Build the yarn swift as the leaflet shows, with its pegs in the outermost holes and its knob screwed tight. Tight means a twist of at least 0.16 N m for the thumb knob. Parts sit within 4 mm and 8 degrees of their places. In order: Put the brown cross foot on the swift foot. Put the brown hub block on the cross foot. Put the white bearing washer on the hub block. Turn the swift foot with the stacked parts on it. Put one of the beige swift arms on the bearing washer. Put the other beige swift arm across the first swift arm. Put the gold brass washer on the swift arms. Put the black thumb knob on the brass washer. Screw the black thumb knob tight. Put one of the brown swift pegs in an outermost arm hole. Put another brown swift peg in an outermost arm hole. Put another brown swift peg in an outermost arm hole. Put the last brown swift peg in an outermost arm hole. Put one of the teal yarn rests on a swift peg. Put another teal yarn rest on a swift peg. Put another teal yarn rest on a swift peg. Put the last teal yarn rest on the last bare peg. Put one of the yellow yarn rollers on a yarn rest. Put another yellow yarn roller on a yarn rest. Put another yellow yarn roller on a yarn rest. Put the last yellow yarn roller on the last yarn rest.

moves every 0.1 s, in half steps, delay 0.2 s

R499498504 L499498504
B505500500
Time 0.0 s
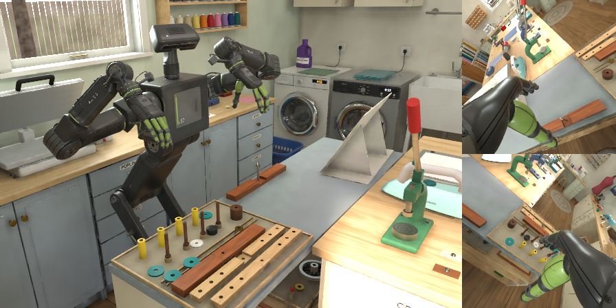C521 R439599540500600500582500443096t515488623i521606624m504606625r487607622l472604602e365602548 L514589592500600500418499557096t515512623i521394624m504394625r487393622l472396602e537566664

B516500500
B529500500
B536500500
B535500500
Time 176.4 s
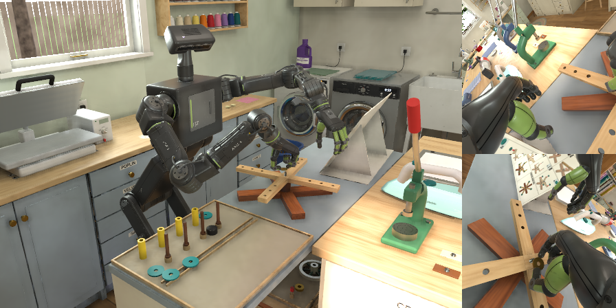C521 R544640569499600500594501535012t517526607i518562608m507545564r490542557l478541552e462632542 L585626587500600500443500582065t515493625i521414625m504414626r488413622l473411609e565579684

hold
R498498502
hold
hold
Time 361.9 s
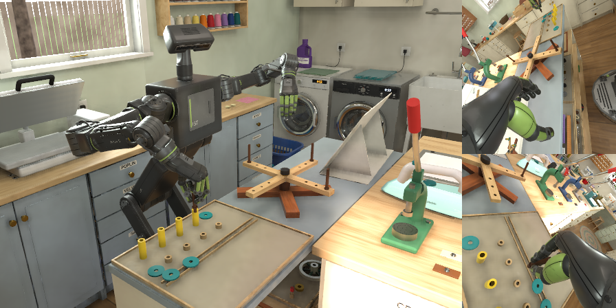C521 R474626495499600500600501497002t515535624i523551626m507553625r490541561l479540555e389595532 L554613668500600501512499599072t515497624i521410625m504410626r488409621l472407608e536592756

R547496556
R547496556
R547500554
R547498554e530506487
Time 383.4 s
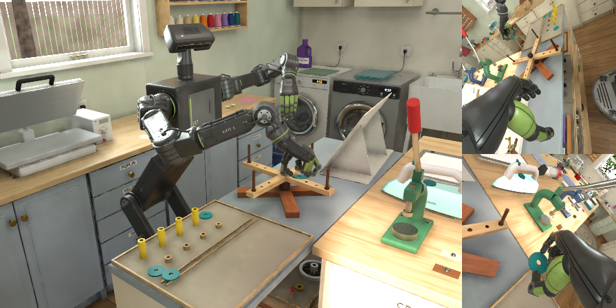C521 R550623519499600500598501481023t516520607i517573608m506545565r490542558l479541552e454601528 L555613668499600501512499599072t515497624i521410625m504410626r488409621l472407608e535592756

R562496545500498500500t501503499r500501499
R557500544
R551504541
R539508530
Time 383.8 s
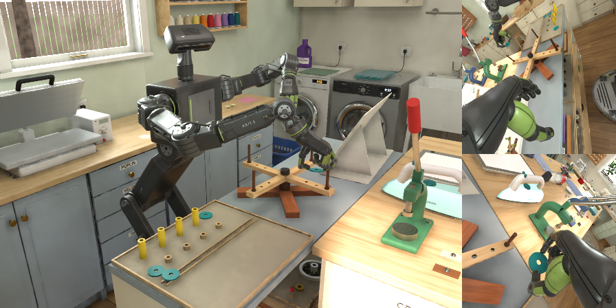C521 R564623529499600501598501483023t517520607i517573608m506545565r490542557l479541552e467598535 L555613668499600501512500599072t515497624i521410625m504410626r488409621l472407608e536592756

R527508520
R518504513
R509500509
hold
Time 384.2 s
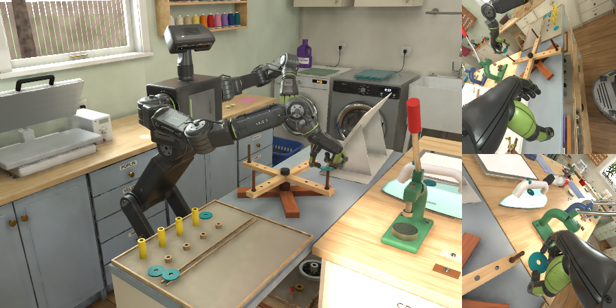C521 R572625535499600500598501482023t517520607i517573608m506545565r490542557l479541552e476597541 L555613668499600500512500599072t515497624i521410625m504410626r488409621l472407608e536592756

R498498500
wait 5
R494498499
hold
hold
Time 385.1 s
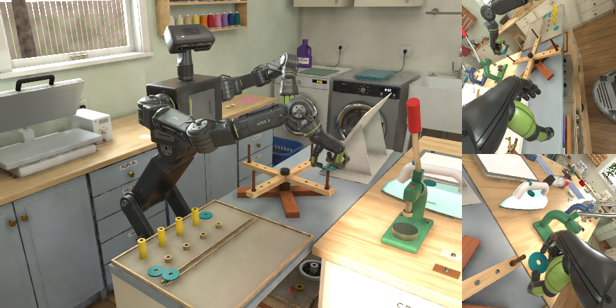C521 R574625536500600500598500482023t517520607i517573608m506545565r490542557l479541552e477597542 L555613668499600500512500599072t515497624i521410625m504410626r488409621l472407608e536592756

hold
R498498500502500500500
R499500506506500499500
R500500510508500497500
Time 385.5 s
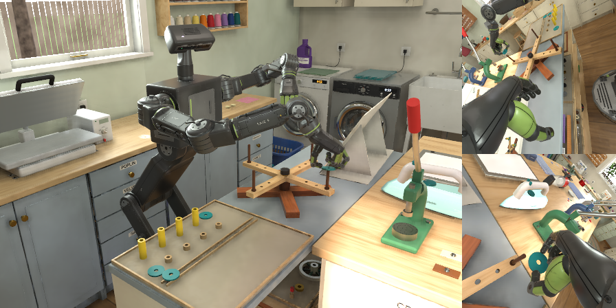C521 R574625536500600500598500482023t517520607i517573608m506545565r490542557l479541552e477597542 L555613668499600500512500599072t515497624i521410625m504410626r488409621l472407608e536592756

R500500510508500497500
R499500508508500499500
R499502508508500499500
R500500510508500499500
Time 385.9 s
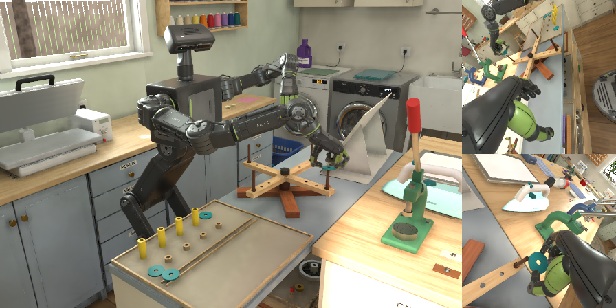C521 R574626538501600505598500482023t517520607i517573608m506545565r490542557l479541552e477598542 L555613668499600500512500599072t515497624i521410625m504410626r488409621l472407608e536592756

R498500510508500497500
R498500510508500497500
R500500510508500499500
R500500510510500498500
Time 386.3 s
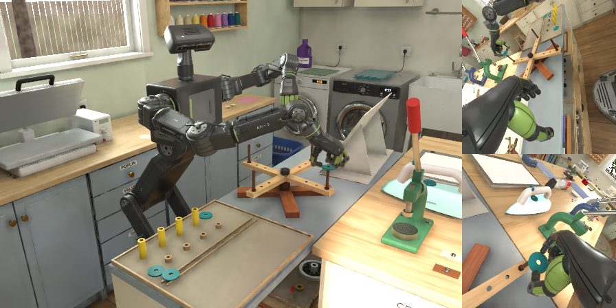C521 R575626541502599511598500482023t517520607i517573608m506545565r490542557l479541552e477600542 L555613668499600500512500599072t515497624i521410625m504410626r488409621l472407608e536592756

R499500508510500497500
R499500506508500497500
R497502505
R496504503502500500500
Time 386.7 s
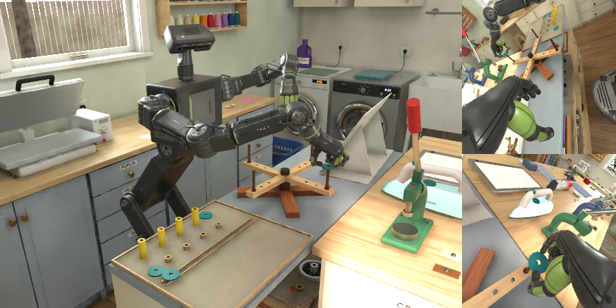C521 R575627543504598519598499482023t517520607i517573608m506545565r490542557l479541552e477601542 L555613668499600500512500599072t515497624i521410625m504410626r488409621l472407608e536592756

R498504500
R498502498
R496500499
hold
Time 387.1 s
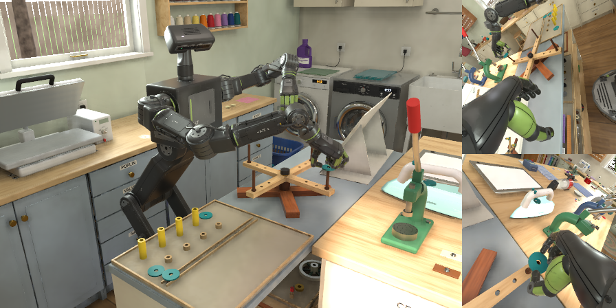C521 R576628544504598520598499482023t517520607i517573608m506545565r490542557l479541552e477602542 L555613668499600500512500599072t515497624i521410625m504410626r488409621l472407608e536592756

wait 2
R496500501
hold
R496500499
R496502499
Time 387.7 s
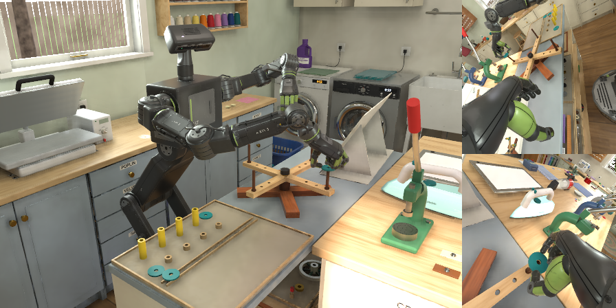C521 R575628544504598520598499482023t517520607i517573608m506545565r490542557l479541552e476602542 L555613668499600500512500599072t515497624i521410625m504410626r488409621l472407608e536592756

hold
R498502498
R498504498
R498504500
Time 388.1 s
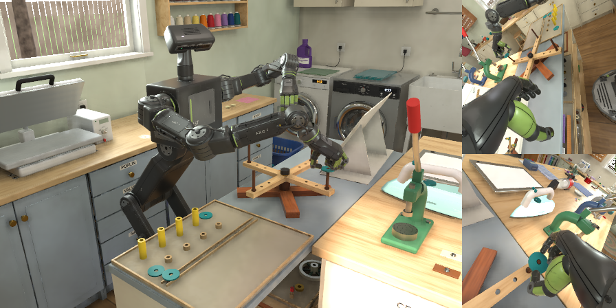C521 R575629544504598520598499482023t517520607i517573608m506545565r490542557l479541552e476603542 L555613668499600500512500599072t515497624i521410625m504410626r488409621l472407608e536592756

R496506501
R496508501
R496508499t499503499
R496508499
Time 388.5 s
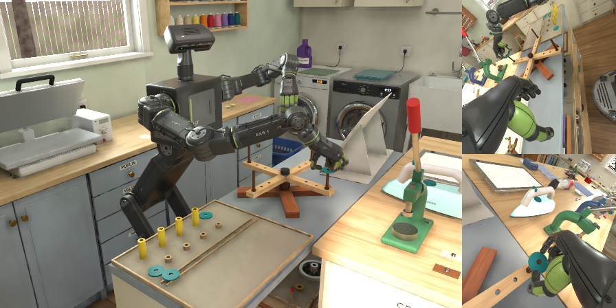C521 R575630544504598520598499482023t517520607i517573608m506545565r490542557l479541552e476604542 L555613668499600500512500599072t515497624i521410625m504410626r488409621l472407608e536592756

R496510501
R498510500
R498510500
R498510500
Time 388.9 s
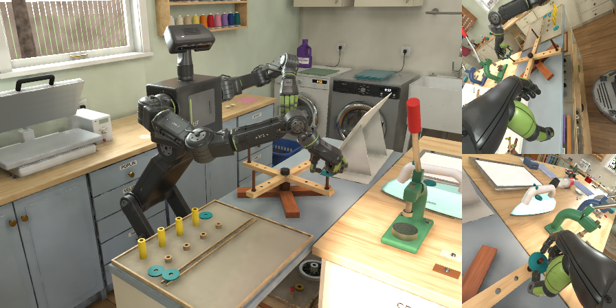C521 R575633544504598520598499482023t517520607i517573608m506545565r490542557l479541552e476605542 L555613668499600500512500599072t515497624i521410625m504410626r488409621l472407608e536592756

R496508501
R496508501
R498508498
R498510498
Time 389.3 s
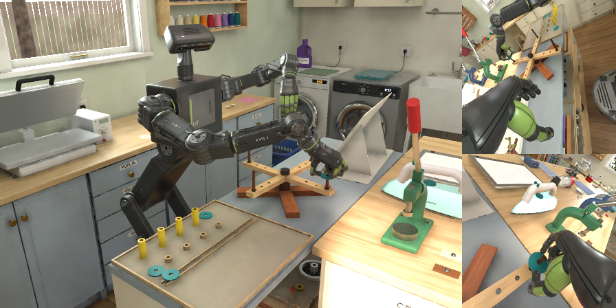C521 R575636544504598520598499482023t516520607i517573608m506545565r490542557l479541552e475607542 L555613668499600500512500599072t515497624i521410625m504410626r488409621l472407608e536592756

R498510500
R496510501
R496510501
R496508499e500498500
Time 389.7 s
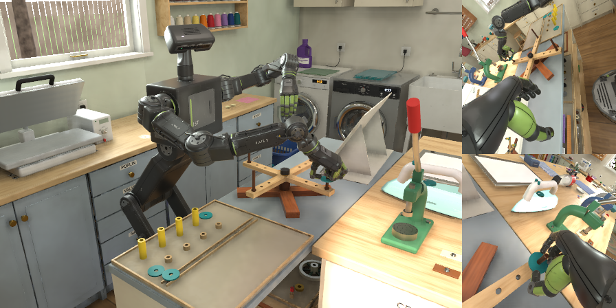C521 R575638544504598520598499482023t516520607i517573608m506545565r490542557l479541552e475608542 L555613668499600500512500599072t515497624i521410625m504410626r488409621l472407608e536592756

R498508498
R498508500
R496512501
R498508500
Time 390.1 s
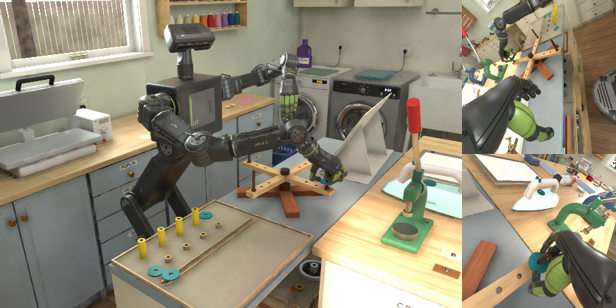C521 R575641544504598520598499482023t516520607i517573608m506545565r490542557l479541552e475608542 L555613668499600500512500599072t515497624i521410625m504410626r488409621l472407608e535591756

R498504498
R496500501
hold
hold
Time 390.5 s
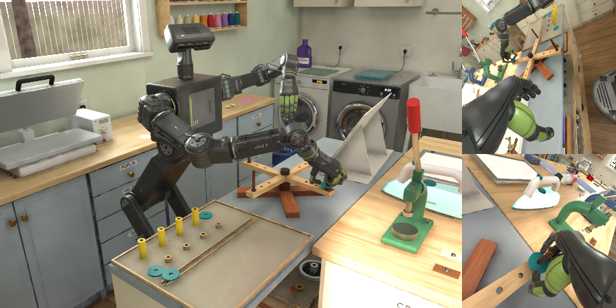C521 R575643544504598520598499482023t516520607i517573608m506545565r490542557l479541552e475610542 L555613668499600500512500599072t515497624i521410625m504410626r488409621l472407608e535591756

R498498498
Rt500501500i500498500
Rt500499500i500501500
Rt499497500i500503500
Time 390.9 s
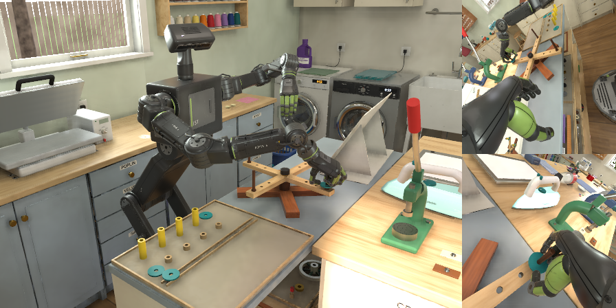C521 R575643544504598520598499482023t516520607i517573608m506545565r490542557l479541552e475610542 L555613668499600500512500599072t515497624i521410625m504410626r488409621l472407608e535591756

Rt499495501i500505500
Ri499505500m500499504r500499502l500499502
Rt500498500m500500506r500500504l500499504
Rm500499507r500499504l500499503
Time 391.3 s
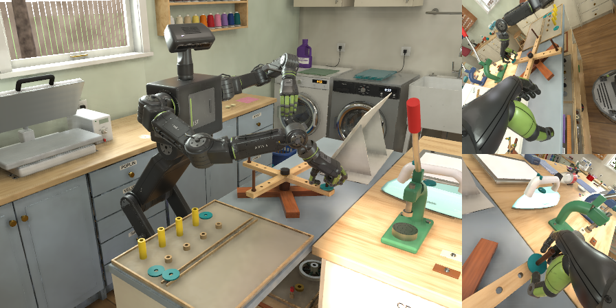C521 R575643544504598520598499482027t516517607i517575608m506545565r490542557l479541552e475610542 L555613668499600500512500599072t515497624i521410625m504410626r488409621l472407608e535591756

Rm500500505l501498503
Rm500500503r500500502l500498503
Rm500500502r500500502
Rl500500502
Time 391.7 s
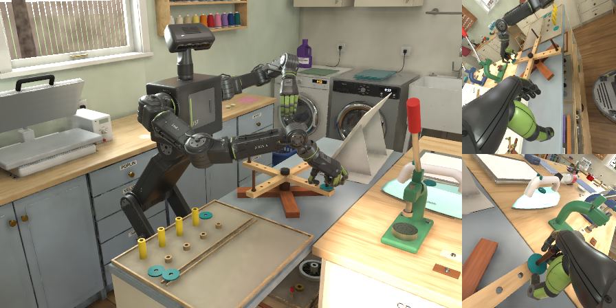C521 R575643544504598520598499482030t516516607i516578608m506544571r490542561l479540555e475610542 L555613668499600500512500599072t515497624i521410625m504410626r488409621l472407608e535591756

Rr499500502
Rl500501501
Rr500500502
hold
R496492501r500499501
R496482501
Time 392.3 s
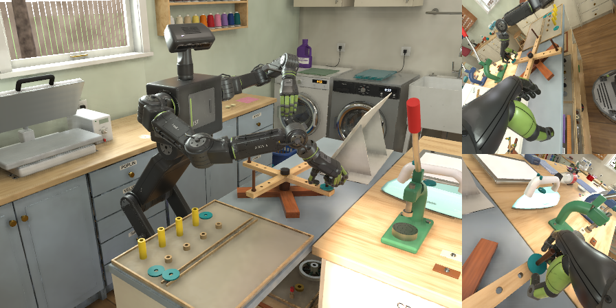C521 R575643544504598520598499482030t516516607i516578608m506543574r490541565l479539559e475610542 L555613668499600500512500599072t515497624i521410625m504410626r488409621l472407608e535591756

R498470500r500499501
R498458498
R496442501
R494428501
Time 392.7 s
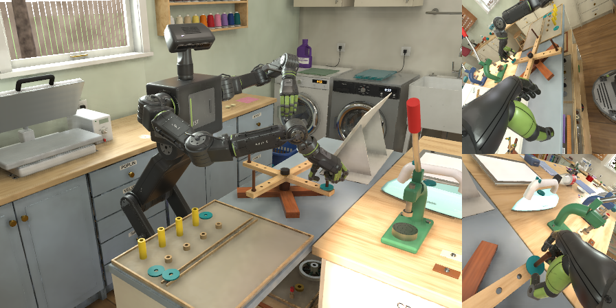C521 R575640544504598520598499482030t516516607i516578608m506543574r490541566l479539559e475608542 L555613668499600500512500599072t515497624i521410625m504410626r488409621l472407608e535591756

R484430490
R468442477
R450468463498502500500
R436494453496502501500e448502461
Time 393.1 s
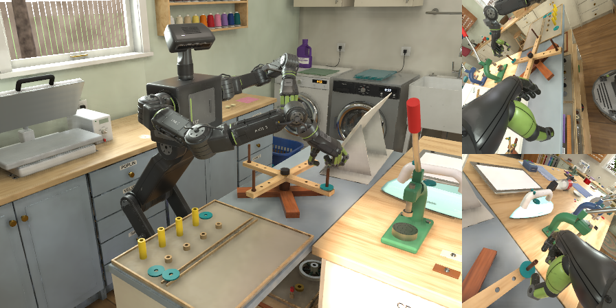C521 R573625543504598520598499482030t516516607i516578608m506543574r490540566l479539559e475602541 L555613668499600500512500599072t515497624i521410625m504410626r488409621l472407608e535591756

R429510448498502502500
R429510448498502502500
R434510451496502501500
R434514453496502501500
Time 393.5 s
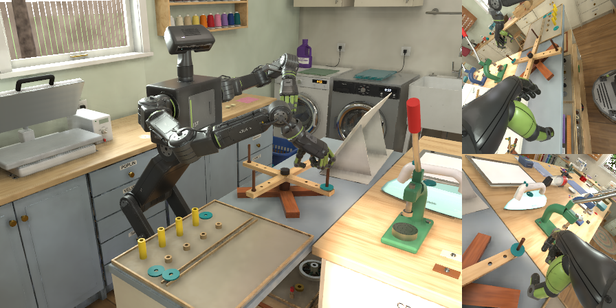C521 R560624532504598518598500481030t516516607i516578608m506543574r490540566l479539559e464602534 L555613668499600500512500599072t515497624i521410625m504410626r488409621l472407608e536593756

R432512452498502502500
R432510450498502502500
R432512450496504501500
R432512450e439500485
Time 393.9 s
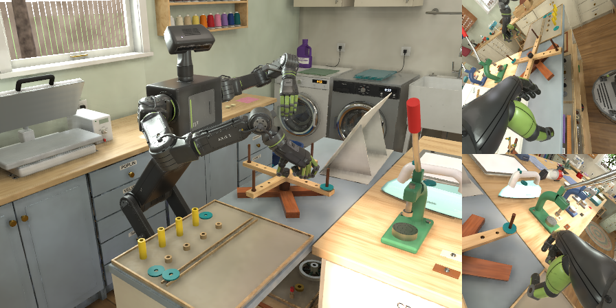C521 R545627521503599515598500479030t516516607i516578608m506543574r490540566l479539559e451605528 L555613668499600500512500599072t515497624i521410625m504410626r488409621l472407608e536592756

R434510451498502502500
R432512452496502503500
R432512454496502501500
R432510452498504500500
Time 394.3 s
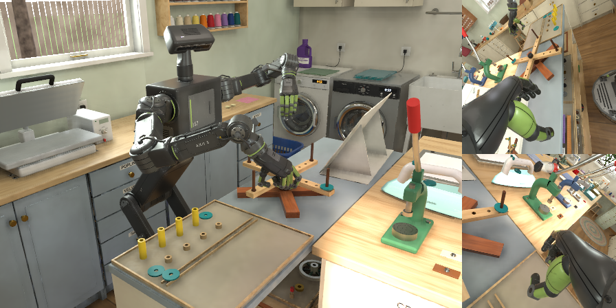C521 R530630510503599513597500477030t516516607i516578608m506543574r490540566l479539559e437606525 L555613668499600501512500599072t515497624i521410625m504410626r488409621l472407608e536592756

R434512449498504502500
R434512449496502503500
R434510449496502501500
R435510447496504501500
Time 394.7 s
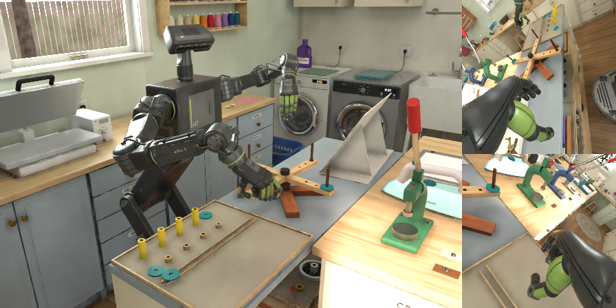C521 R517632500502599511597500474030t516516607i516578608m506543574r490540566l479539559e425606524 L555613668499600501512500599072t515497624i521410625m504410626r488409621l472407608e536592756

R436510449
R434510451498502500500
R432510452496502501500e458488506
R432510452496502503500
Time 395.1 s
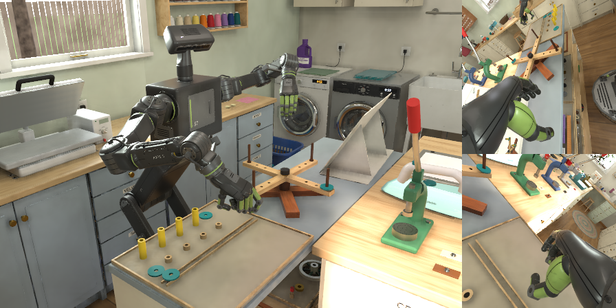C521 R501635487502600508596500472030t516516607i516578608m506543574r490540566l479539559e415606525 L555613668499600501512500599072t515497624i521410625m504410626r488409621l472407608e536592756

R430512454496504503500
R430514454
R434510453496502501500
R436510455496504501500
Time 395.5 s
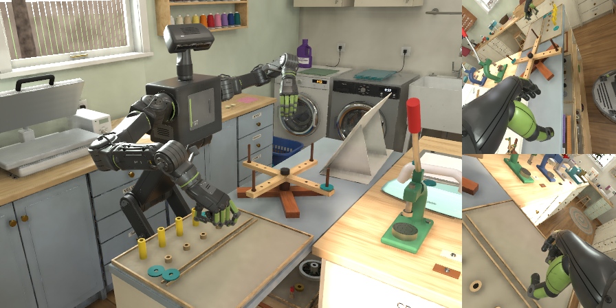C521 R486639476501600505596500470030t516516607i516578608m506543574r490540566l479539559e407604526 L555613668499600501512499599072t515497624i521410625m504410626r488409621l472407608e536592756

R436510455496504501500
R436506453496502501500
R436512453496502503500
R438522455496502503500
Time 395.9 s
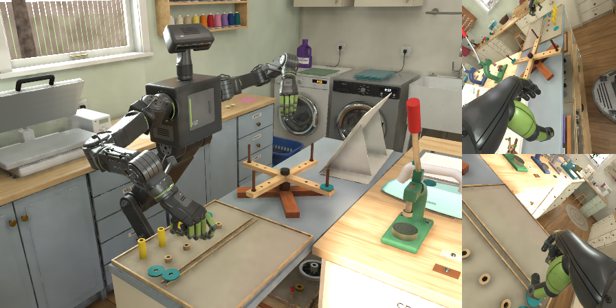C521 R474641467501600503595500468030t516516607i516578608m506543574r490540566l479539559e402603527 L554613668499600501512499599072t515497624i521410625m504410626r488409621l472407608e536592756

R452538465
R473552480498502500500
R489554492
R496546499
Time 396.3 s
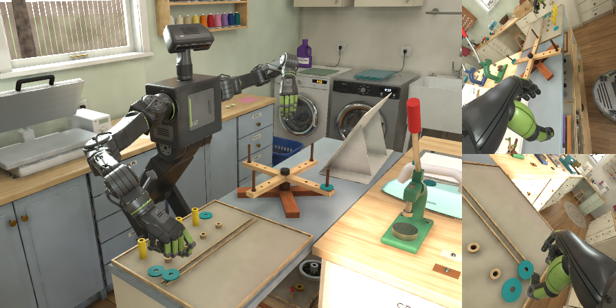C521 R460648456500600501594500467030t516516607i516578608m506543574r490540566l479539559e402604527 L554613668500600501512499599072t515497624i521410625m504410626r488409621l472407608e536592756

R500532502
R498518502
R499508504
hold
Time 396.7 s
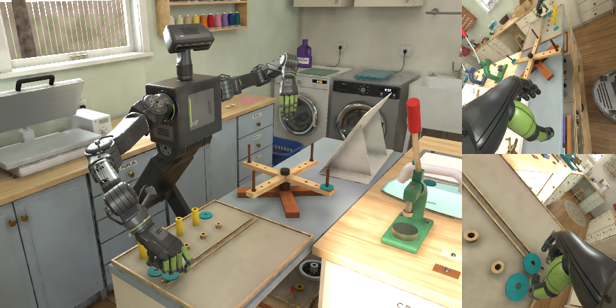C521 R459658455500600500594500467030t516516607i516578608m506543574r490540566l479539559e403608528 L554613667500600501512499599072t515497624i521410625m504410626r488409621l472407608e536592756

hold
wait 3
R503496504
hold
hold
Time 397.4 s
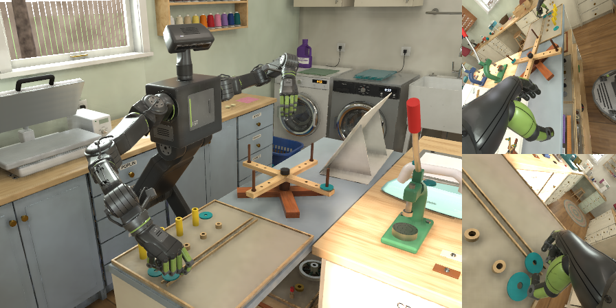C521 R459659456500600500594500467030t516516607i516578608m506543574r490540566l479539559e403608528 L554613667500600501512499599072t515497624i521410625m504410626r488409621l472407608e536592756

hold
R500500502
R500506502
R499510504
R499510504
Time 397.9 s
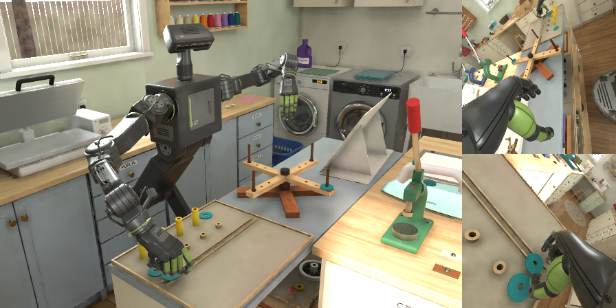C521 R459659456500600500594500467030t516516607i516578608m506543574r490540566l479539559e403608528 L554613668500600501512499599072t515497624i521410625m504410626r488409621l472407608e536592756

R499508504
R500506502
R500502502
R500500502
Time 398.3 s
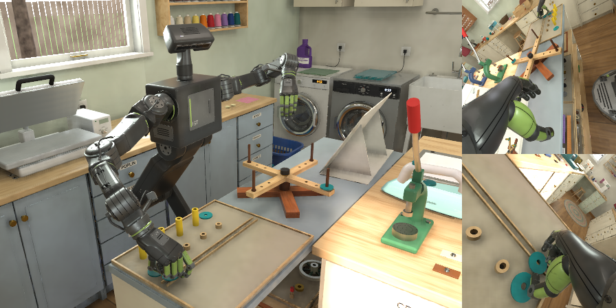C521 R459662456500600500594500467030t516516607i516578608m506543574r490540566l479539559e402609528 L554613667500600501512499599072t515497624i521410625m504410626r488409621l472407608e536592756

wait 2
Rt500503500i500495500
Rt501505500
Ri501495500
Rt501504500i501495500
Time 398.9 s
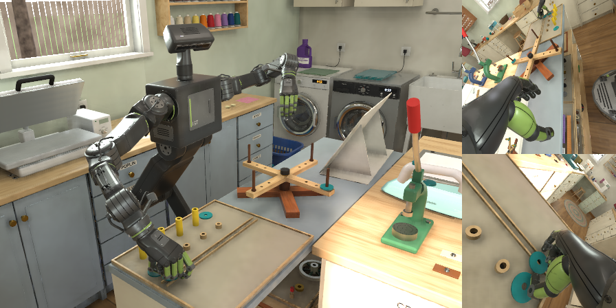C521 R459662456500600500594500467030t516516607i516578608m506543574r490540566l479539559e403609528 L554613668500600501512499599072t515497624i521410625m504410626r488409621l472407608e536592756

Rt500499499i500499499
Rt500501499i500497499m500500499r500500498l500500499
Rt499503499m500500497r500500497l501500497
Rt500504499i501497499
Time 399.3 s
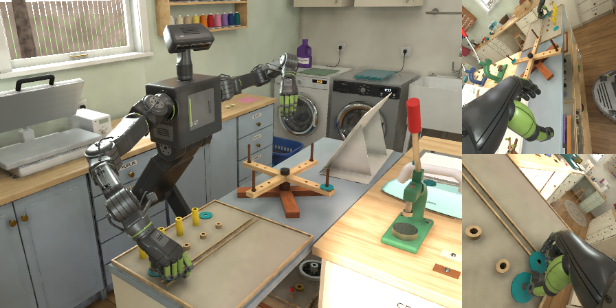C521 R459662456500600500594500467024t517519607i517573608m506543574r490540566l479539559e403609528 L554613668500600501512499599072t515497624i521410625m504410626r488409621l472407608e536592756

Rt500504499i500496499m500500497r500500497l501501497
Rm500500497r500500497
Rm500500497l500500498
Rm500500497r500500497l500500498
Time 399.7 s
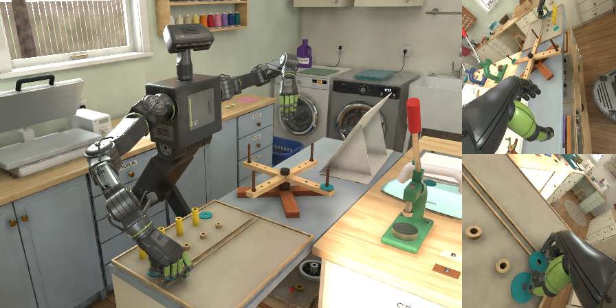C521 R459662456500600500594500467023t516520606i517573607m506544571r490540563l479539556e403609528 L554613668500600501512499599072t515497624i521410625m504410626r488409621l472407608e536592756

hold
Rm500500497r500501498l500501498
hold
hold
Rm500501499r500501499
